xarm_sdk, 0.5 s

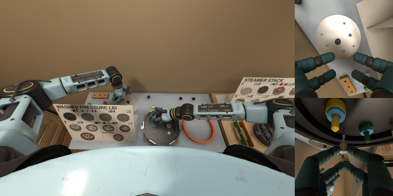R 333 -40 117, 14 74 -66, -98 18 0, 10, tips 19 -14 130, 19 12 131, -19 6 128, -19 -5 128. L 468 171 132, 0 0 -100, -90 44 0, 28, tips 19 22 109, 19 -22 109, -19 -22 109, -19 22 109. Base. Head 0 60. Camera 120 0 729, 49 0 -87, 0 -100 0
right.set_servo_cartesian([333.0, -39.9, 117.2, -180.0, 48.9, -100.3])
right.set_gripper_position(74)
right.move_thumb(18.5, -13.5, 130.4)
right.move_index(18.6, 12.4, 130.5)
right.move_middle(-18.6, 6.3, 128.0)
right.move_ring(-18.6, -5.0, 128.0)
left.set_servo_cartesian([467.7, 170.8, 132.1, 179.9, -0.1, -116.0])
left.set_gripper_position(216)
left.move_thumb(18.6, 22.2, 109.1)
left.move_index(18.6, -22.3, 109.2)
left.move_middle(-18.6, -22.2, 109.1)
left.move_ring(-18.6, 22.0, 109.1)
base.move(0.0, 0.0, 0.0)
head.move(0.0, 60.3)

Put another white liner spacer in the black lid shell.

right.set_servo_cartesian([331.9, -43.0, 116.3, -180.0, 48.9, -100.3])
right.set_gripper_position(0)
right.move_thumb(18.5, -2.1, 126.0)
right.move_index(18.6, -7.0, 121.5)
right.move_middle(-18.6, -4.7, 122.2)
right.move_ring(-18.6, 6.5, 121.5)
left.set_servo_cartesian([467.6, 170.8, 132.2, 179.9, -0.1, -116.0])
left.set_gripper_position(219)
left.move_thumb(18.6, 21.8, 108.9)
left.move_index(18.6, -22.2, 109.0)
left.move_middle(-18.6, -22.5, 109.2)
left.move_ring(-18.6, 22.3, 109.2)
base.move(0.1, 0.1, 0.0)
